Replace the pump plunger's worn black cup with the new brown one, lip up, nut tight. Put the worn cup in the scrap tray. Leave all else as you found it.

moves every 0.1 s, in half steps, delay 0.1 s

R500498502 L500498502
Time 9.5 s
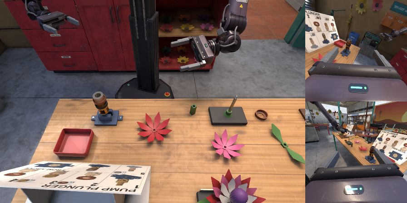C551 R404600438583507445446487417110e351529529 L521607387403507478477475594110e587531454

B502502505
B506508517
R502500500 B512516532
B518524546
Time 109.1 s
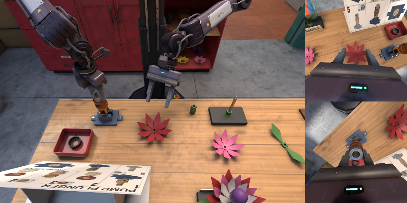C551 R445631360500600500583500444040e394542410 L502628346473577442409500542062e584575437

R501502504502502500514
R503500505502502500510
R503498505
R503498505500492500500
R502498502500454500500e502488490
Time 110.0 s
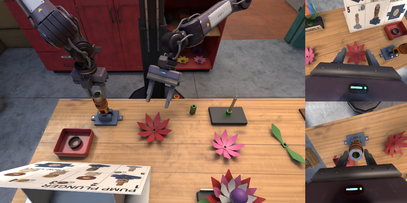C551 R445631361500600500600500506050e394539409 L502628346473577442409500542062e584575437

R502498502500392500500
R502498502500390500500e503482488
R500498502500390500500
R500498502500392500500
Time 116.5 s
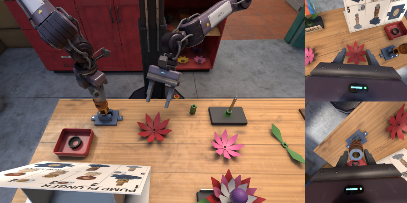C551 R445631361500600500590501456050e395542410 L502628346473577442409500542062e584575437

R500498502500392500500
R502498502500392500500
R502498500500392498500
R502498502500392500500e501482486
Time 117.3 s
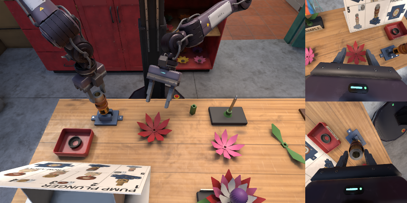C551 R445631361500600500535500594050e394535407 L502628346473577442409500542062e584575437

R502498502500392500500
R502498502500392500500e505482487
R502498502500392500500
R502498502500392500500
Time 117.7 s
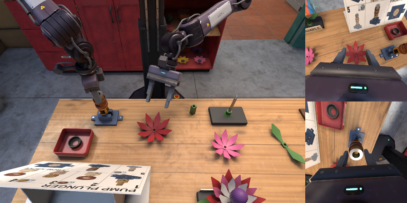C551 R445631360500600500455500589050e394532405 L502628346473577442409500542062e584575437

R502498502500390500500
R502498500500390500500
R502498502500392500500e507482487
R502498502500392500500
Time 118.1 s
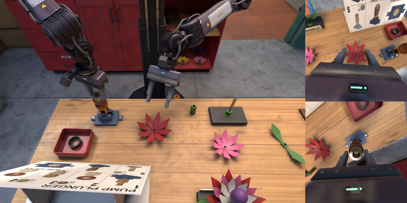C551 R445631361499600500403499526050e395529403 L502628346473577442409500542062e584575437

R502498502500392498500
R502498502500392498500
R502498502500392500500
R502498502500392500500e509478486
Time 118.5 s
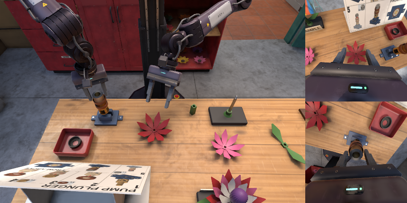C551 R445631360500600500416500446050e395525401 L502628346473577442409500542062e584575437

R502498502500392500500
R502496500500392500500
R502498502500392500500
R502498502500398500481
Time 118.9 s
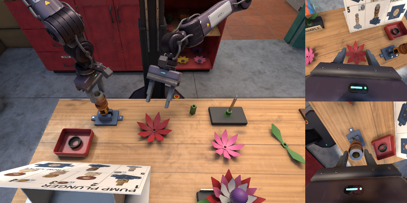C551 R445631360500600500484500401050e397521399 L502628346473577442409500542062e584575437

R502498502500438500500
R501498504500480500500
hold
R500498502500508500500
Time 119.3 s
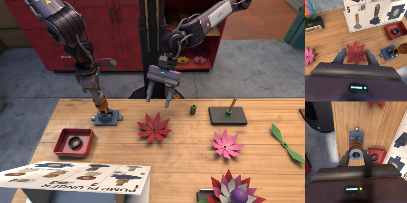C551 R445631361500600500512500401040e397519399 L502628346473577442409500542062e584575437

R500498502500546500500
R500498502500588500500
R500498502500606500500e499516504
R500498502500608500500
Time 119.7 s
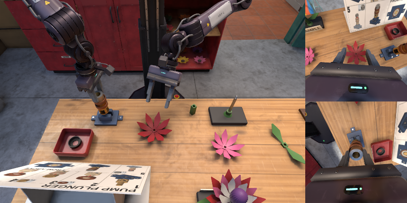C551 R445631360500600500457500409040e396522400 L502628346473577442409500542062e584575437

R500498502500608500500
R502498502500608502500
R502498502500608502500
R502498502500610502500
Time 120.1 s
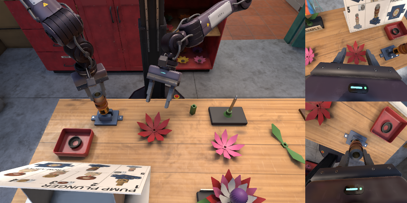C551 R445631360500600500404500470040e395526402 L502628346473577442409500542062e584575437

R501498504500610502500e501516504
R501498504500608502500
R501498504500608502500
R501498504500610502500
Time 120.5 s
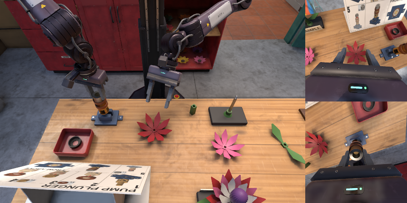C551 R445631360500600500414500551040e394530404 L502628345473577442409500542062e584575437

R502498502500610502500e506514499
R502498502500608502500
R503498503500608502500
R503498503500608502500
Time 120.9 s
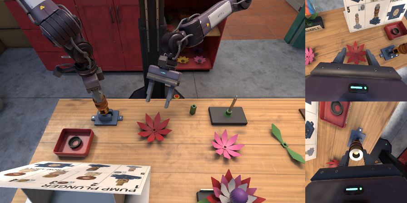C551 R445631361500600500481500598040e394533406 L502628346473577442409500542062e584575437

R503498503500608500500
R503498503500610500500
R503498503500610500500e506512501
R502498500500608500500
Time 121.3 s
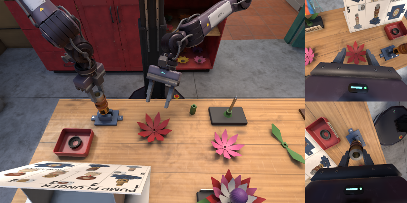C551 R445632361500600500560500580040e394537408 L502628346473577442409500542062e584575437

R502498500500608500500
R502498500500610500500
R502498500500608500500
R502498500500608500500e506512501
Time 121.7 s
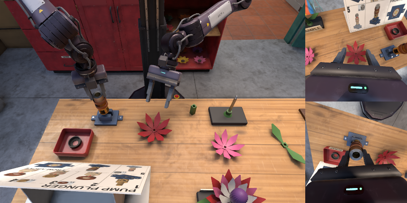C551 R445632361500600500600500510040e394540409 L502628346473577442409500542062e584575437

R502498500500610502500
R502498500500602502515
R500498500500562502510
R500498500500520502500
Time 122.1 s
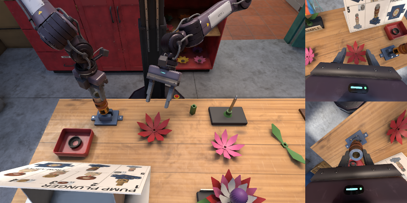C551 R445632361500600500583500444040e395543411 L502628346473577442409500542062e584575437

hold
R501500504500500500500
hold
hold
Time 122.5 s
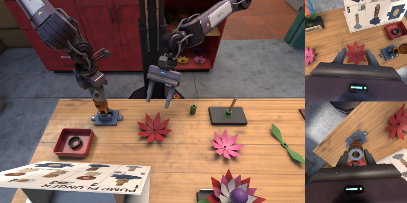C551 R445632361500600500582500443050e395543411 L502628345473577442409500542062e584575437

R502498502
hold
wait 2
R502498502500454500500
R502498502500406500500
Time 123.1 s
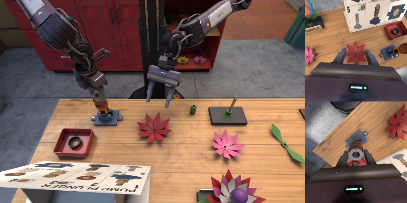C551 R445632361500600500590500456050e395542410 L502628346473577442409500542062e584575437

R502498502500392500500e501482486
R502498502500392500500
R502496502500392500500
R502498502500392500500
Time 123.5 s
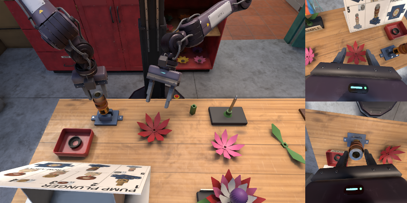C551 R445632361500600500593500536050e394539408 L502628346473577442409500542062e584575437

R502498502500392500500
R502498502500390500500
R502498500500390500500e503482486
R502498502500392500500
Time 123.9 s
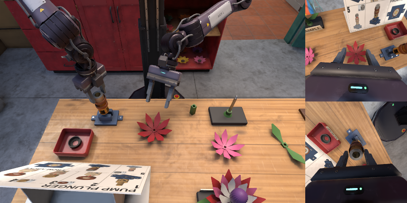C551 R445632361500600500535500594050e394536407 L502628346473577442409500542062e584575437

R502498502500392500500
R501498504500392500500
R502498502500392500500
R500498502500392500500e505480487
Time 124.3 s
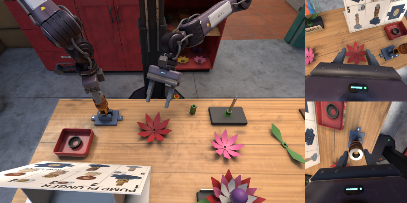C551 R445632361500600500455500589050e394533405 L502628346473577442409500542062e584575437

R502498500500390500500
R502498500500392500500
R502498502500392500500
R503498503500390498500
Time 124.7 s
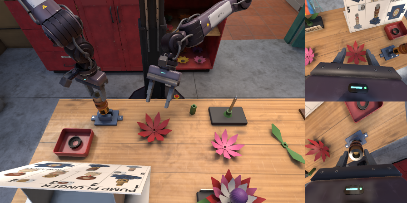C551 R445632360499600500403499526050e395529403 L502628346473577442409500542062e584575437

R502498502500390498500
R502498502500392500500e509480486
R502496502500392500500
R502496502500392500500
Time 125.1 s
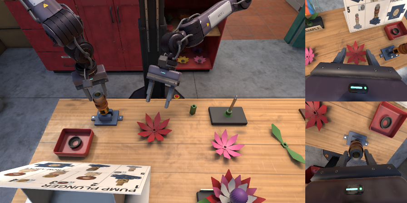C551 R445632360500600500416500445050e396525401 L502628346473577442409500542062e584575437

R502498502500392500500
R500498502500392500500
R502498502500392500500
R502498502500400500481
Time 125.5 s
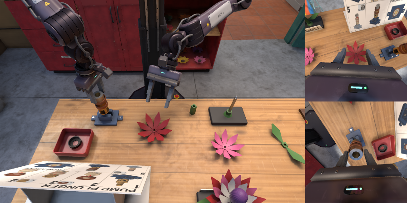C551 R445632361500600500484500401050e397521399 L502628346473577442409500542062e584575437

R502498502500438500500e511486488
hold
R502498502500498500500
R502500502500508500500
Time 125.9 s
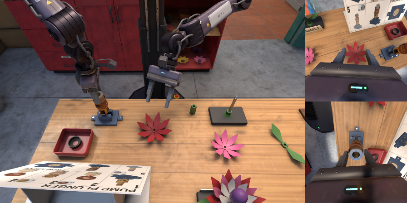C551 R445632361499600500512500401050e398519398 L502628346473577442409500542062e584575437

R502500502500546500500
R502498502500588500500
R502498502500606500500
R502498502500608500500
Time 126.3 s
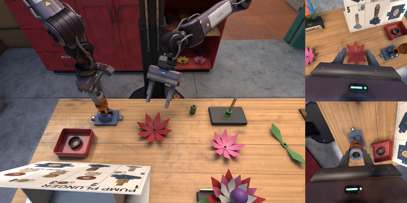C551 R445632361500600501458500409040e396522400 L502628346473577442409500542062e584575437

R502498502500608502500
R502498502500610502500
R502498502498610502500e499514506
R502498502498608502500
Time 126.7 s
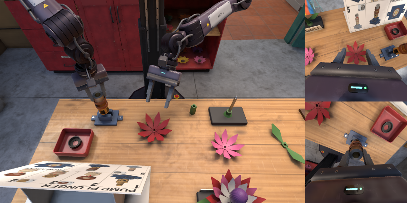C551 R445632361500600501404500471040e395526402 L502628346473577442409500542062e584575437

R502498502500608502500
R502498502500608502500
R502498502500608502500
R502498502500610502500e503516503
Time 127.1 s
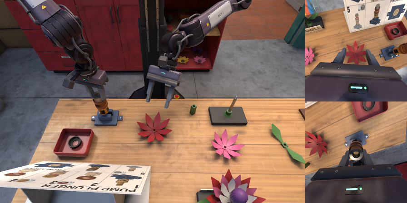C551 R445632361500600500414500551040e394530404 L502628346473577442409500542062e584575437

R502498502500610502500
R502498502500608502500
R502498502500608502500
R502498502500610502500e506512499
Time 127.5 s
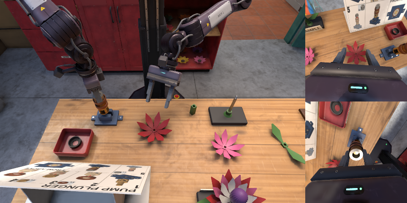C551 R445632361500600500480500598040e394534406 L502628346473577442409500542062e584575437

R502498502500610500500
R502498502500608500500
R502498502500608500500
R502498502500608500500
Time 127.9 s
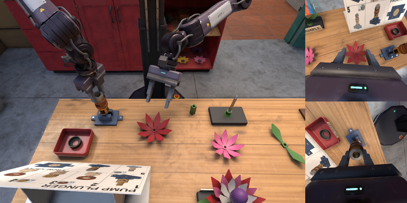C551 R445632361500600500560500580040e394537408 L502628346473577442409500542062e584575437

R502498502500608500500
R502498502500610500500e506512501
R502498502500610500500
R502498502500608500500
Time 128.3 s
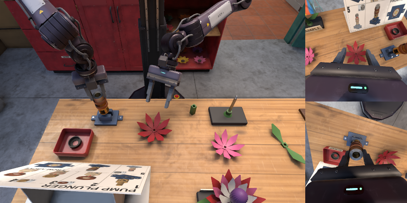C551 R445632361500600500600500509040e394540409 L502628346473577442409500542062e584575437

R502498502500608502500
R502498502500602502514
R502498502500562502510
R502498502500520500500
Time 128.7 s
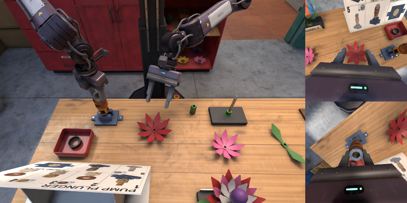C551 R445632361500600500583500444040e395543411 L502628346473577442409500542062e584575437

hold
hold
R502498502500500502500
hold
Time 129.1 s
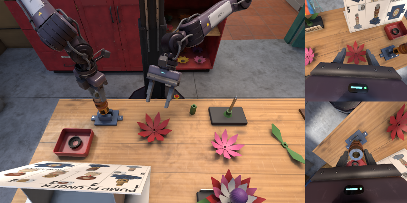C551 R445632361500600500582500443050e395543411 L502628346473577442409500542062e584575437

hold
hold
R502498502500454500500e502490490
R502498502500406500500
R500498502500392500500
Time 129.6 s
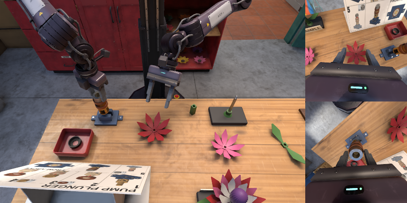C551 R445632361500600500594500465050e395542410 L502628346473577442409500542062e584575437

R500498502500392500500
R502498502500392500500
R502498502500392500500e503482486
R502498502502392500500
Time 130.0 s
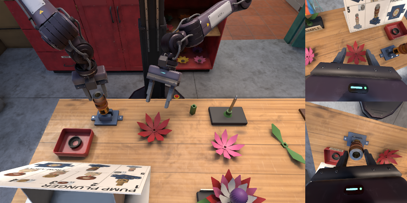C551 R445632361500600500589500546050e394538408 L502628346473577442409500542062e584575437

R502498500500392500500
R503498503500390500500
R502498502500390500500
R502498502500392498500
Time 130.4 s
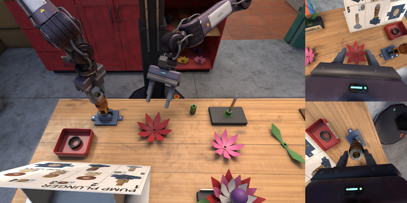C551 R445632360500600500525500597050e394535407 L502628346473577442409500542062e584575437

R502498502500392500500e503482486
R502498502500392500500
R502498502500392500500
R502498502500392500500
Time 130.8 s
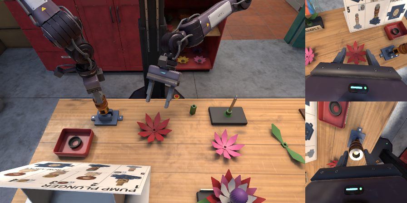C551 R445632361500600500445500584050e394532405 L502628346473577442409500542062e584575437

R502498502500392500500
R502498502500392500500e507480487
R502498502500392500500
R502498500500390500500
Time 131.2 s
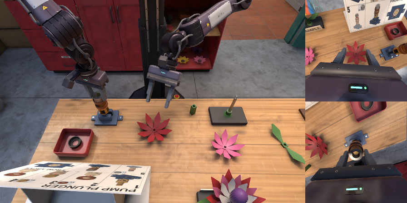C551 R445632361500600500401500516050e395528402 L502628346473577442409500542062e584575437

R502498502500390500500
R502496502500392498500
R502498502500392498500
R502498502500392500500e509480486
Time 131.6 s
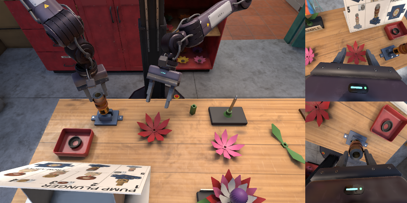C551 R445632360500600500422500437050e396525401 L502628346473577442409500542062e584575437

R502498502500392500500
R502498500500392500500
R502498502500398500460
R502498502500438500460
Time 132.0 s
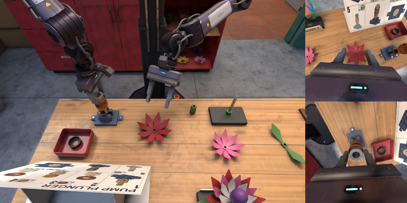C551 R445632360500600500494500400050e397520398 L502628346473577442409500542062e584575437

R499498504500480500460
R500498502
R500498502500508500460
R500498502500544500500
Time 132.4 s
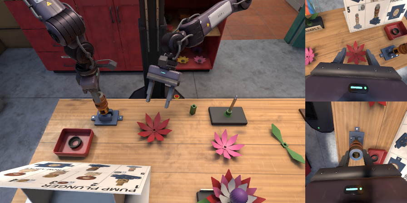C551 R445632361500600500511500401040e397520398 L502628346473577442409500542062e584575437

R502498502500584500500
R502498502500600500500e499514504
R502498502500602500500
R502498502500602502500
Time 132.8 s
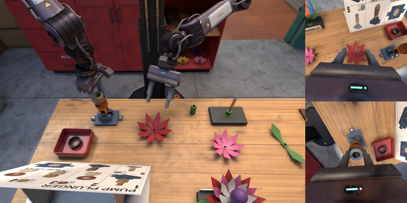C551 R445632361500600500451500413039e396523400 L502628346473577442409500542062e584575437

R502498502500602502500
R502498502500602502500
R502498502500604502500
R502498502500602502500
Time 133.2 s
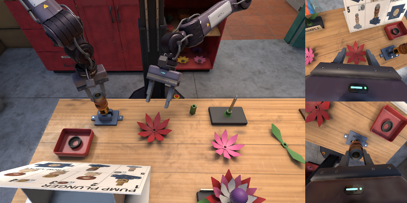C551 R445632360500600500404500473039e395528402 L502628346473577442409500542062e584575437

R502498502500602502500e504512501
R502498502500602502500
R502498502500602502500
R502498502500604502500
